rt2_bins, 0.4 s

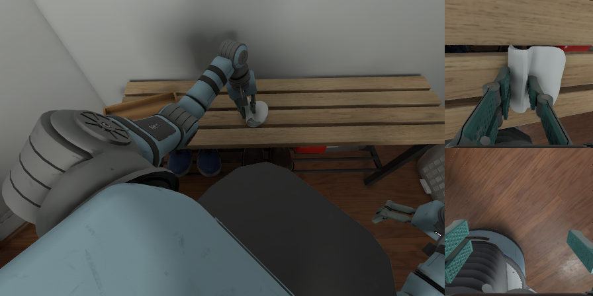R 454 -212 490, 0 0 -100, 0 -100 0, 120. L 495 329 490, 20 -17 -97, 71 -65 26, 22. Camera 80 47 1078, 36 35 -86, 69 -72 -1

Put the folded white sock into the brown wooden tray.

0 128 128 128 128 128 128 0 131 125 131 129 128 127 230
